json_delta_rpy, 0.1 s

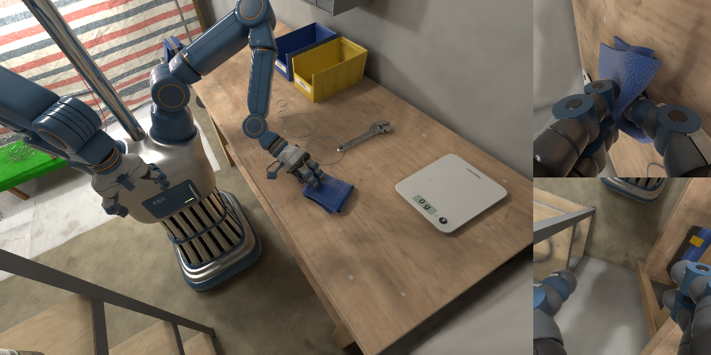R 370 0 186, 0 0 -100, -30 95 0, 79, tips 0 -51 116, 15 51 117, -15 50 118. L 468 411 45, 82 33 -47, -44 -17 -88, 0, tips 0 12 116, 16 -11 121, -16 -10 120. Camera 825 170 642, -58 18 -80, 47 87 -14

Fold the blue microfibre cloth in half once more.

{"right": {"grip": 0.70}}
